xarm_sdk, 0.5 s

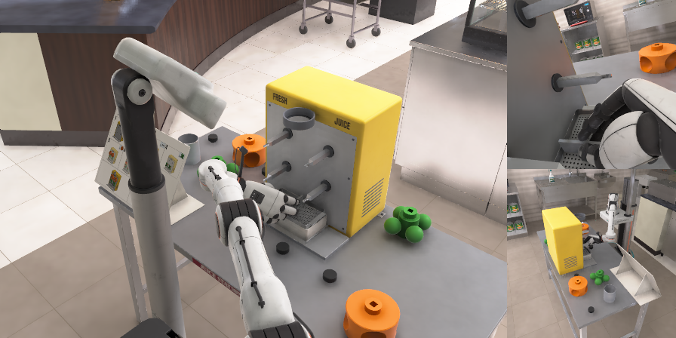R 664 478 91, 77 -7 -64, -7 -100 2, 1, tips 21 54 177, 34 75 178, 9 77 178, -15 61 79, -31 59 72. Base. Camera -381 -370 1135, 59 58 -56, 69 -72 -1
arm.set_servo_cartesian([663.8, 477.7, 91.3, 177.9, -50.3, -2.7])
arm.set_gripper_position(6)
arm.move_thumb(21.3, 54.0, 176.6)
arm.move_index(33.8, 75.5, 178.2)
arm.move_middle(9.1, 77.1, 177.8)
arm.move_ring(-14.6, 60.6, 79.5)
arm.move_little(-31.2, 59.5, 72.1)
base.move(0.0, 0.0, 0.0)

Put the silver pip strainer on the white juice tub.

arm.set_servo_cartesian([666.4, 477.7, 81.8, 177.9, -47.0, -2.7])
arm.set_gripper_position(0)
arm.move_thumb(23.3, 67.8, 172.4)
arm.move_index(31.8, 67.5, 175.1)
arm.move_middle(8.1, 71.0, 175.1)
arm.move_ring(-14.6, 60.4, 79.5)
arm.move_little(-30.4, 59.1, 72.5)
base.move(0.0, -0.1, 0.0)
